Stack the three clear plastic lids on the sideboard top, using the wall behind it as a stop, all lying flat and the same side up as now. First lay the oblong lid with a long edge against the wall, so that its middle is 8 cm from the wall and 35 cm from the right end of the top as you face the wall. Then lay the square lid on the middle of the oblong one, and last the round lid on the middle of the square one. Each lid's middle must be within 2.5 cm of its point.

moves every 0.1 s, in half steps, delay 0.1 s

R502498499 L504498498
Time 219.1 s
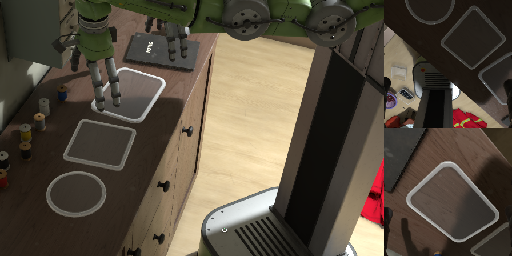C543 R508756617501600500550499413126t518426647i518574647m482574647r482426647e581716616 L470723525499600500451500587126t518574647i518426647m482426647r482574647e546671527

R502504499 L504504498
R504518498e498520501 L504518500e500518500
R504534498e500536500 L504534500e500536500
R502546499e500544500 L504546500e500544500
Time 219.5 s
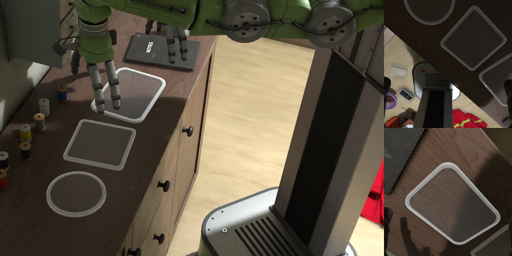C543 R508760617501600500550499413126t518426647i518574647m482574647r482426647e581720616 L470727525499600500451500587126t518574647i518426647m482426647r482574647e546675527

R502548499e500546500 L502548499e499544498
R503544501e498546501 L504546498e499544498
R503534501e497542499 L504534498e499540498
R504518498e496528500 L504516498e499526498
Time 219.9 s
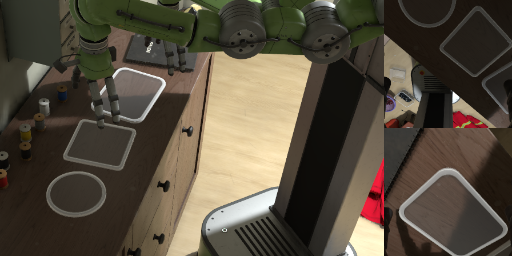C543 R508769617501600500550499413126t518426647i518574647m482574647r482426647e581728616 L470737525499600500451500587126t518574647i518426647m482426647r482574647e546682527

R504504498e498510501 Le496510500
hold
hold
L504500500
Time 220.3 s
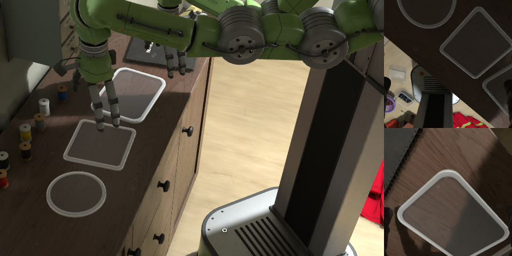C543 R508770617501600500550499413126t518426647i518574647m482574647r482426647e581731616 L470738525499600500451500587126t518574647i518426647m482426647r482574647e546686527

R502500499
R497500493502506504500 L520500486500498500500
R488498484504516509500e501508502 L546498465500492500500
R484496475504524514500e502510504 L568496448500488500500
R484496470504530518500e502516504 L583494437500486500500
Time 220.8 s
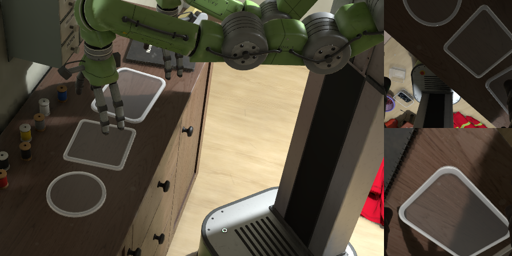C543 R506771616498600501545502411126t518426647i518574647m482574647r482426647e581732616 L474738522499600500448500586126t518574647i518426647m482426647r482574647e549690525

R484498470505532520500 L589498434500486500500e564528472
R486500471502532519500 L586498433501484497500e565508474
R487500473500532520500 L582496431501484497500e565494474
R491500476500530520500 L582498431500484496500e564490477
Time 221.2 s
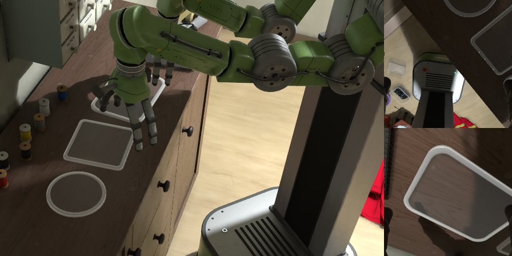C543 R502771609486599506522509403126t518426647i518574647m482574647r482426647e582736617 L491737508498600500439498580126t518574647i518426647m482426647r482574647e564697519

R496500478500530520500 L584498430498484496500e563486479
R501502479499532521500 L585496432499484498500
R507502481497530521500 L586494433501486497500
R510502484497530521500 L586494433501486497500
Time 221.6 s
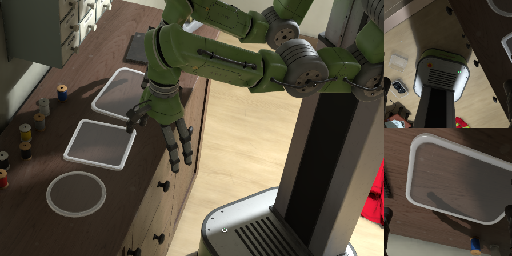C543 R500771604473596511497511401126t518426647i518574647m482574647r482426647e585739619 L509736493498600500430499572126t518574647i518426647m482426647r482574647e580697515

R514504487497530521500 L586496433499484498500
R516504488495530522500 L587496435498484496500
R518504492495526522500 L580496440500486496500
R517504494494522520500 L568496446499488498500
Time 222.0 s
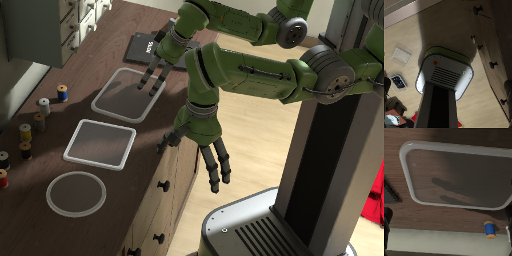C543 R502772601461591517473506404126t518426647i518574647m482574647r482426647e591740624 L527735478498600500423499563126t518574647i518426647m482426647r482574647e592697512

R514502496495516513500 L547498463499490498500
L521500484
hold
R501500502
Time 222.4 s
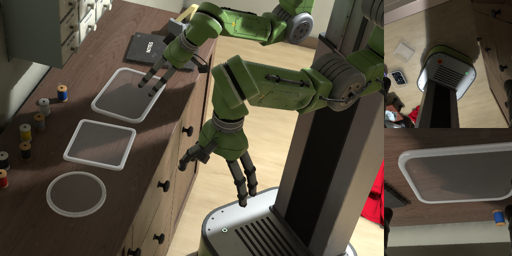C543 R505772600454587519462500408126t518426647i518574647m482574647r482426647e594740629 L537735470499600500418499558126t518574647i518426647m482426647r482574647e596700511

hold
hold
L504498503
R505498502 L505496502
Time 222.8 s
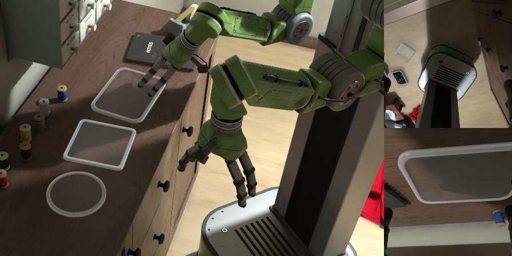C543 R505772600454587519462500408126t518426647i518574647m482574647r482426647e595740629 L537735470499600500418500558126t518574647i518426647m482426647r482574647e596700511

hold
hold
hold
Rt500498499i500502499m500502499r500498499
Rt500490495i500510495m500510495r500490495
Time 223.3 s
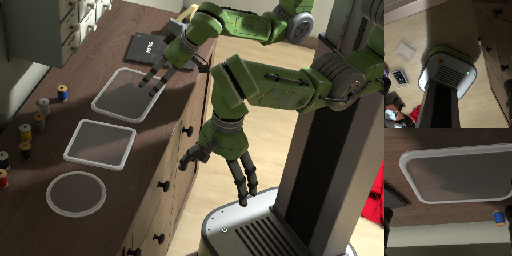C543 R505772600454587519462500408126t518426647i518574647m482574647r482426647e595740629 L537735470499600500419500558126t518574647i518426647m482426647r482574647e596700511

Rt500481488i500520489m500520489r500480489
Rt500477483i500525484m500525484r500475484
Rt500482485i500520486m500520486r500480486
Rt500491491
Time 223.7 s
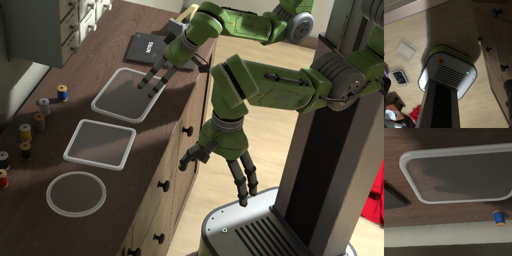C543 R505772600454587519462500408126t518405633i518595635m482595635r482405635e595740629 L537735470499600500419500558126t518574647i518426647m482426647r482574647e596700511

hold
hold
R498502501501500502500t500501501i500500499m500500499r500500499
R487512500503500507500i500499501m500498501r500501501
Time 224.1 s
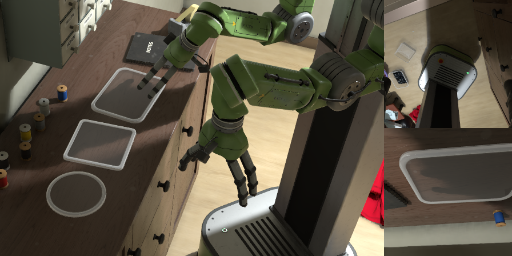C543 R505773600454587519462500408126t518400627i518602629m482602629r482398629e595740629 L537735470499600500419500558126t518574647i518426647m482426647r482574647e596700511

R471524498504500514500
R459534497508500521500
R452540496511498524500
R452542496511498524500i500499500m500501499r500501500
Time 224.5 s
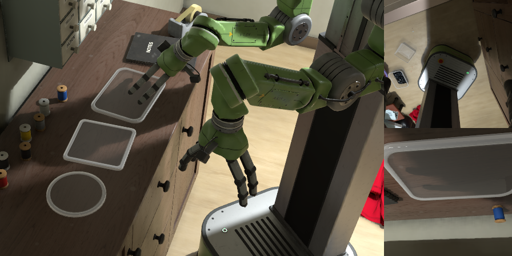C543 R496780599443579524462501408126t518401628i518601630m482600630r482399630e593742629 L537735470499600500419500558126t518574647i518426647m482426647r482574647e596700511

R455540499508498523500
R471536498506498517500
R487530500
R496524502
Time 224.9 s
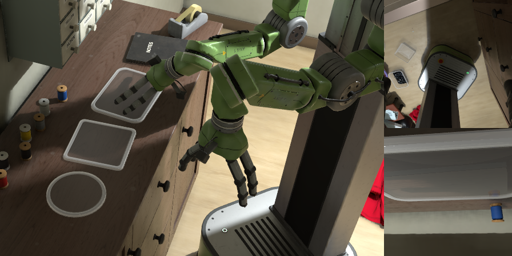C543 R488787599435571527462501407126t518401628i518599630m482599631r482401630e591743628 L537735470499600500419500558126t518574647i518426647m482426647r482574647e596700511

R501518502499500503500
R503512501
R505508502
R504508503i500502499 L501500502
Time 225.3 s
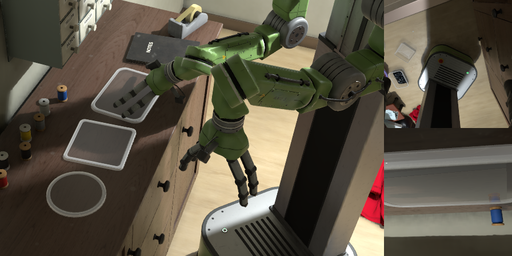C543 R488789599433570527462500407126t517400628i518599631m482599631r482401631e591744628 L538735470499600500419500558126t518574647i518426647m482426647r482574647e596700511

hold
R502508504i500502499
R494506505502506499500t502501501
R482504508502512499500i500501499
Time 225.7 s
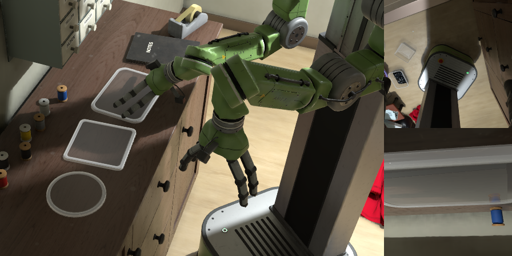C543 R488789599434570527462500408126t517400628i518601630m482599631r482401631e591744628 L538735471499600500419500558126t518574647i518426647m482426647r482574647e596700511

R468502513500518500500
R459502517500524500500i500498501
R452504520500526500500
R448504526500524500500t501502502i500498501
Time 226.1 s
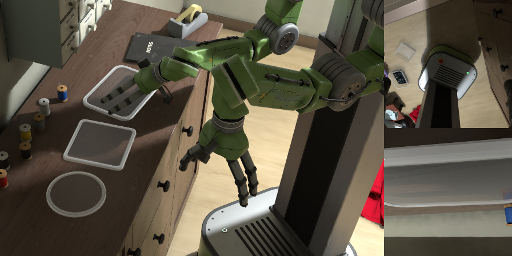C543 R479789602440570538447500415126t519399627i518602629m482599631r482401631e581746620 L537735470499600500419500558126t518574647i518426647m482426647r482574647e596700511

R448504531500520500500t501503502
R449504533500516500500t501504503
R450506534500512500500
R451506536i500499500
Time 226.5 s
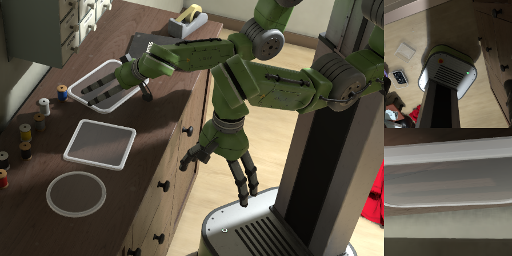C543 R469789608444570544438500422126t519399627i518600630m482599631r482401631e574746615 L538735470499600500419499558126t518574647i518426647m482426647r482574647e596700511

R453506537502500499500
R456506538503494501500t500505503
R461506536501488502500t500505503
R466506531500484500500t500504503i500501499
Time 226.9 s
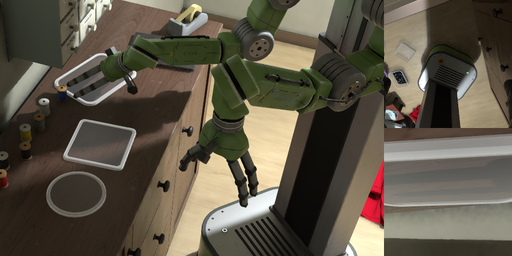C543 R459789615443570544439500421126t519400628i518599631m482599631r482401631e567746613 L537735470499600500419499558126t518574647i518426647m482426647r482574647e596700511

R472506526500480500500
R481506520500480500500i500502499
R488506517501480502500t501503503
R490504516501480502500i500501499
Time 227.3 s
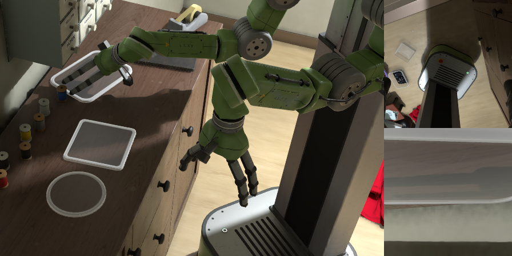C543 R453789619438570535451500413126t518401628i518601629m482599631r482401631e566746614 L537735471499600500419500558126t518574647i518426647m482426647r482574647e596700511

R491504518500480500500
R495504522500478500500
R501506535500480500500
R507506548498482501500t500502501
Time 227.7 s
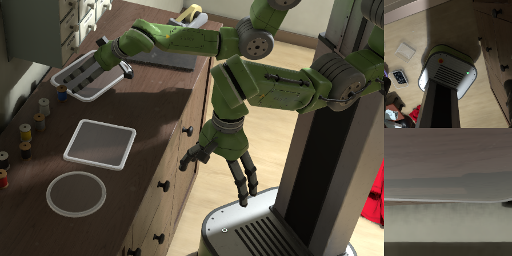C543 R451789622434570526465501406126t519402629i518601629m482599631r482401631e568746615 L537735470499600500418500558126t518574647i518426647m482426647r482574647e596700511

R515506555
R520506557501496502500t501500500
R523502553503500501500t500498499
R521502545502502499500t500497498i500499501
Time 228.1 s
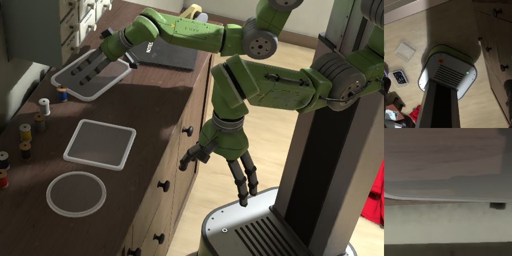C543 R453789633431570521471500404126t519403630i518602629m482599631r482401631e572746616 L537735471499600500419500558126t518574647i518426647m482426647r482574647e596700511

R514502529
Ri500498501
hold
Ri500497502
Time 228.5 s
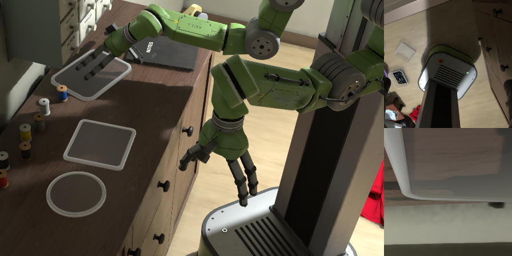C543 R455789638432570521470500405126t519401628i518601629m482599631r482401631e574746616 L537735471499600500419500558126t518574647i518426647m482426647r482574647e596700511

hold
R504500503t500503502i500496503m500497502r500503502
R503490501t500505504i500494504m500494503r500506503
R502480499502502499500m500494503r500506503
R500478485503508501500t500504504i500494503
R498482468502516499500t500503502i500496502m500496502r500504502
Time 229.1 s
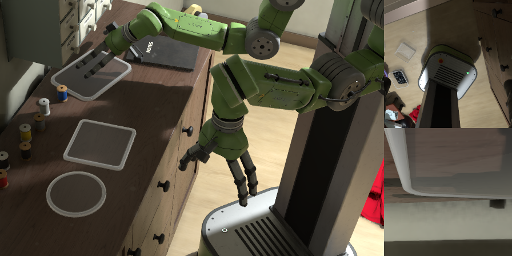C543 R455787638432570522469500405126t519405632i518596633m482594634r482406634e574746616 L537735471499600500419500558126t518574647i518426647m482426647r482574647e596700511

R499490456500522500500t500508505i500489507m500489507r500511507
R499496452500524500500t500501500i500499500m500501499r500499499
R500498449500524500500i500502499m500504498r500496498
R501498451500524500500m500506496r500494496
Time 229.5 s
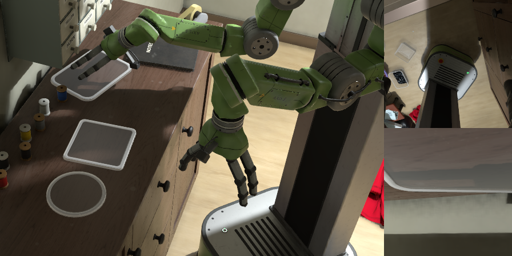C543 R455785628437570534453501412126t519410635i518589637m482588637r482412637e570746615 L537735471499600500419500558126t518574647i518426647m482426647r482574647e596700511

R504506461500520500500
R503514472500514500500t500499500
R503520488
R503518496
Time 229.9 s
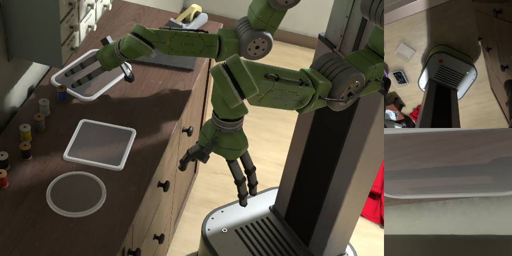C543 R455787621442570542442501418126t519407634i518593634m482592634r482408634e567745614 L537735471499600500419500558126t518574647i518426647m482426647r482574647e596700511

R503512501
hold
Ri500499500
Rt501501501
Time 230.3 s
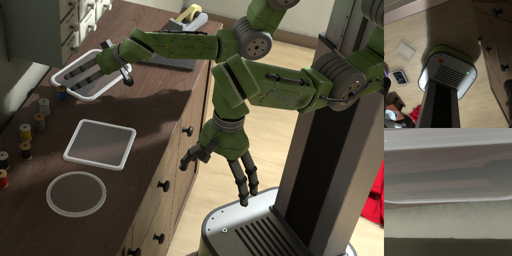C543 R455788620442569542442500419126t518406633i518594634m482592634r482408634e566745613 L538735471499600500419500558126t518574647i518426647m482426647r482574647e596700511

R503508501t501502501
R498508496
R490508493
R485508496500496500500t501503502
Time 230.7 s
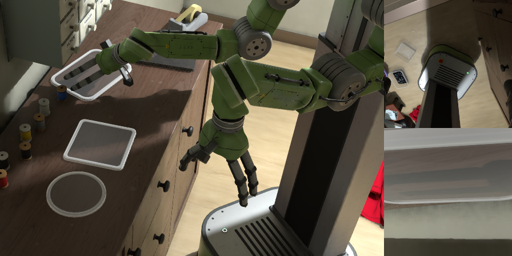C543 R455788620442570542442500419126t518405632i518593634m482592634r482408634e566745613 L537735471499600500419500558126t518574647i518426647m482426647r482574647e596700511

R481508502502492499500
R484508508502490499500t502505504
R487508510500488500500
R490508511500488500500
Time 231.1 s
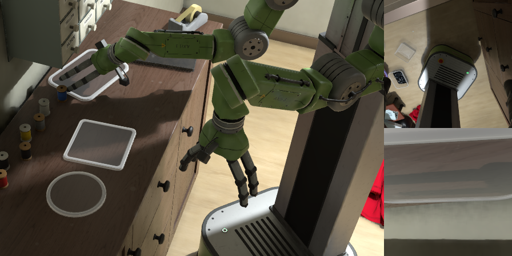C543 R451788619440570539446500416126t518405633i518593634m482592634r482408634e564745613 L538735470499600500418500558126t518574647i518426647m482426647r482574647e596700511

R492508511500488500500t501505504
R491508513500488500500t501506504
R492510517500486500500
R495510522500486500500t501506503
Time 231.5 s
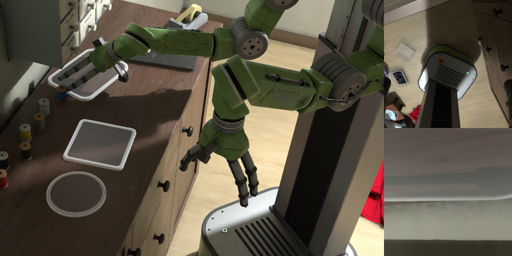C543 R449788621437570534453501412126t519406634i518594634m482592634r482408634e564745614 L538735470499600500419499558126t518574647i518426647m482426647r482574647e596700511

R497510528498486501500i500498501
R503508539498484501500i500497502
R508508549498484501500
R510510555498488501500
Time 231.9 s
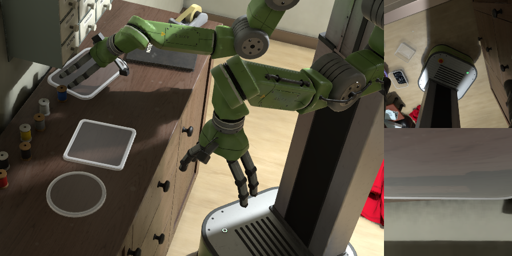C543 R448788626434570527463501407126t518408634i518594633m482592634r482408634e565745615 L538735470499600500419499558126t518574647i518426647m482426647r482574647e596700511

R512510554499492503500i500496502
R514508549501494502500t501500501
R515506542502496499500t499497498i500494503
R510506526t499496498
